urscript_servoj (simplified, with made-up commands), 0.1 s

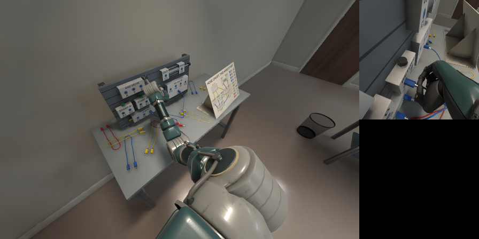R joints 36 15 17 78 -24 -85 81, 630 -474 918, 46 2 -89, -14 -99 -9, 0, tips 16 41 105, 20 50 107, 7 45 63, -10 43 56, -22 41 51. Torso joints 728. Base. Head -50 48. Camera 105 -66 1448, 43 -51 -75, -77 -64 0
servoj([0.6201, 0.2574, 0.3049, 1.3661, -0.4231, -1.4790, 1.4196])
rq_move(255)
set_thumb([0.016, 0.041, 0.105])
set_index([0.020, 0.050, 0.107])
set_middle([0.007, 0.045, 0.063])
set_ring([-0.010, 0.043, 0.056])
set_little([-0.022, 0.041, 0.051])
set_torso([0.728])
set_base([0.000, 0.000, 0.0000])
set_head([-0.8743, 0.8363])

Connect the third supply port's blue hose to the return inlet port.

servoj([0.6215, 0.2564, 0.3027, 1.3666, -0.4240, -1.4799, 1.4195])
rq_move(233)
set_thumb([0.017, 0.028, 0.108])
set_index([0.017, 0.066, 0.108])
set_middle([0.007, 0.045, 0.071])
set_ring([-0.010, 0.041, 0.065])
set_little([-0.021, 0.040, 0.056])
set_head([-0.8715, 0.8366])
